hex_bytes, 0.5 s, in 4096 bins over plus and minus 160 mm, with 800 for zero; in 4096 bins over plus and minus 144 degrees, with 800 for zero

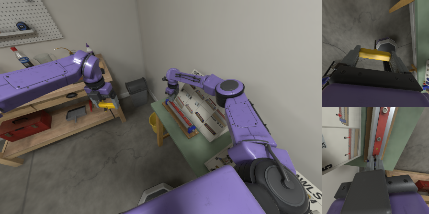R 78 592 580, 0 100 0, -65 0 -76, 8. L -259 405 356, -1 100 0, 100 1 -9, 83. Base. Camera 692, 0 76 65, 100 0 0

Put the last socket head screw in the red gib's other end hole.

8037FC85E800800800FF0800800800800800800383800800800
